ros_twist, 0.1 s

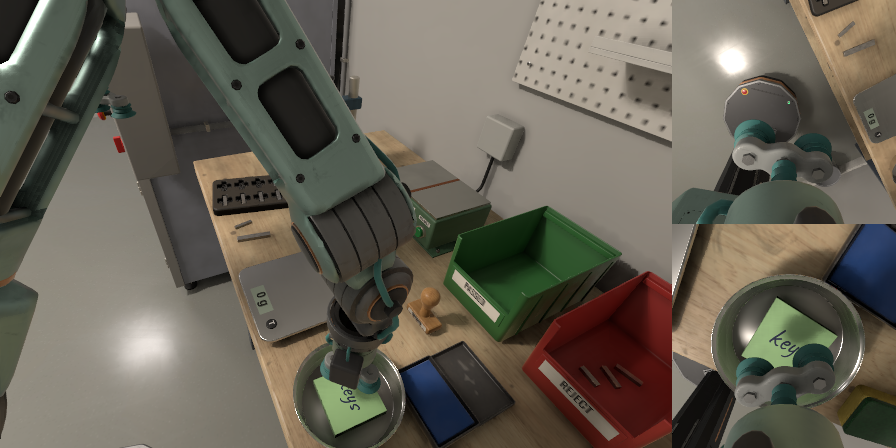R 308 -484 69, 0 0 -100, 0 -100 0, 40. L 456 -46 290, 0 0 -100, 0 -100 0, 40. Camera 84 -516 501, 75 22 -63, 32 -95 5

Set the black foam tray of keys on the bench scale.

right_twist: {linear: {x: 0.082, y: 0.070, z: 0.088}, angular: {x: -0.04, y: 0.05, z: 0.08}}
right_gripper: {position: 0.040}
left_twist: {linear: {x: 0.000, y: 0.000, z: 0.000}, angular: {x: 0.00, y: 0.00, z: 0.00}}
left_gripper: {position: 0.040}
